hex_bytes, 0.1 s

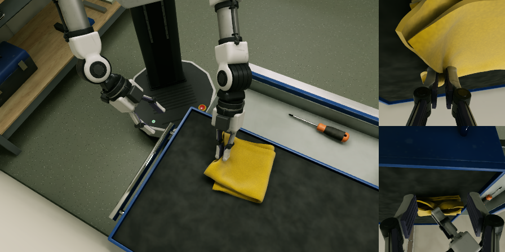R -135 711 412, 56 80 -21, 35 0 94, 60. L 54 751 322, -12 80 -58, 88 -19 -44, 8. Camera 1766, -5 88 48, 100 5 0

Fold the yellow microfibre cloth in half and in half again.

8008008008008008005F47E28387D38067DE7D0ECD
